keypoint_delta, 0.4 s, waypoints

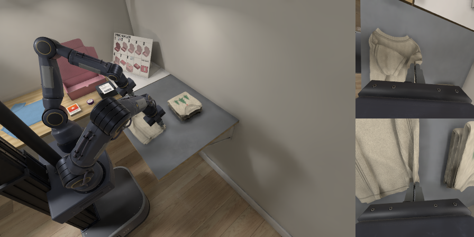R -151 737 660, 24 95 19, 75 -31 58, 3. L -340 674 854, 13 96 26, 69 -27 67, 3. Base. Camera 1582, -5 73 69, 100 7 0

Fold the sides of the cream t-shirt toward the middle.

R480511483514496511519488516 L465532465502493516513494519 B500501500
